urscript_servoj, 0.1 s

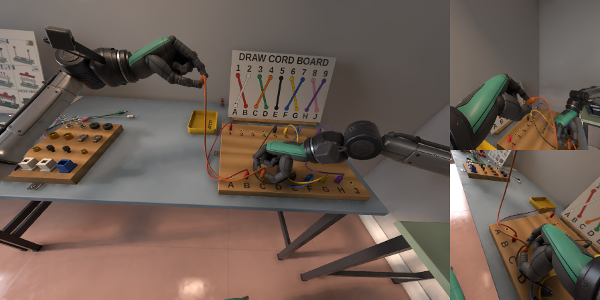R joints 102 91 -90 135 91 -42 20, 441 -186 837, -8 31 -95, 89 46 8, 2, tips 18 34 106, 18 57 109, 7 45 63, -10 43 56, -22 42 51. L joints 78 30 -42 87 128 -53 -20, 561 -36 1052, -30 -83 -47, -50 56 -67, 1, tips 15 -35 124, 16 -58 125, 7 -45 63, -10 -42 56, -22 -42 51. Torso joints 129. Base. Camera 214 -18 1165, 71 -18 -69, -19 -98 6
servoj([1.7764, 1.5894, -1.5673, 2.3578, 1.5906, -0.7342, 0.3578]) # right
rq_move(251) # right
set_thumb([0.018, 0.034, 0.106]) # right
set_index([0.018, 0.057, 0.109]) # right
set_middle([0.007, 0.045, 0.063]) # right
set_ring([-0.010, 0.043, 0.056]) # right
set_little([-0.022, 0.042, 0.051]) # right
servoj([1.3569, 0.5163, -0.7270, 1.5122, 2.2411, -0.9282, -0.3427]) # left
rq_move(252) # left
set_thumb([0.015, -0.035, 0.124]) # left
set_index([0.016, -0.058, 0.125]) # left
set_middle([0.007, -0.045, 0.063]) # left
set_ring([-0.010, -0.042, 0.056]) # left
set_little([-0.022, -0.042, 0.051]) # left
set_torso([0.129])
set_base([0.000, 0.000, 0.0000])

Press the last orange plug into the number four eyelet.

servoj([1.7641, 1.5863, -1.5763, 2.3544, 1.5759, -0.7201, 0.3577]) # right
rq_move(255) # right
set_thumb([0.021, 0.055, 0.093]) # right
set_index([0.023, 0.037, 0.095]) # right
set_ring([-0.011, 0.043, 0.056]) # right
set_little([-0.022, 0.041, 0.051]) # right
servoj([1.3580, 0.5153, -0.7274, 1.5104, 2.2409, -0.9287, -0.3426]) # left
rq_move(255) # left
set_thumb([0.016, -0.045, 0.120]) # left
set_index([0.018, -0.048, 0.121]) # left
set_ring([-0.011, -0.042, 0.056]) # left
set_little([-0.021, -0.041, 0.051]) # left
set_base([0.000, 0.000, 0.0002])
